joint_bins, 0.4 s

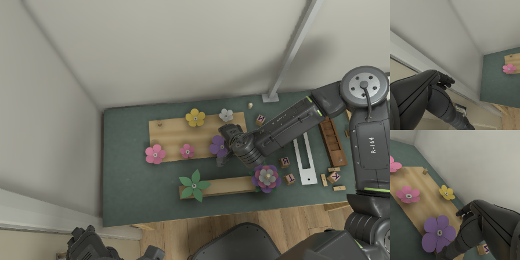R joints 107 35 -127 126 47 -71 116, 466 -123 81, -1 1 -100, 98 -21 -1, 55, tips 13 -7 104, 13 85 105, 5 37 62, -8 33 55, -18 33 50. L joints 27 136 14 137 117 -68 66, 328 268 388, 0 0 -100, -94 -34 0, 81, tips 13 10 103, 18 -89 104, 3 -90 105, -11 -90 102, -24 -88 86. Torso joints 705. Base. Camera 246 120 979, 32 -19 -93, -51 -86 0

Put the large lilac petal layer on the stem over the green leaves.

121 126 127 124 121 126 133 173 128 128 128 128 128 128 128 128 128 128 128 128 128 128 128 128 128 128 128 128 128 128 255 128 128 128 128 128 128 128 128 128 128 128 128 128 128 128 128 128 128 128
